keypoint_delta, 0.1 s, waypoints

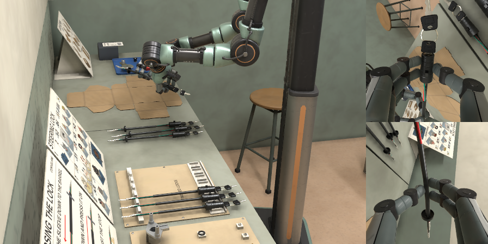R -166 615 1855, -56 21 -81, -2 -97 -23, 3, tips 0 -11 145, 12 9 147, -12 10 146. L -53 638 1769, 22 73 65, -50 66 -56, 15, tips 0 16 145, 12 -16 146, -12 -16 147. Base. Camera 804, 0 41 91, 100 -1 0

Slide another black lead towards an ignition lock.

R517505488501495500501504502t500509496i500492497m500495498 L500499500507492508493511492t500479491i500518493m500518493 B500500500
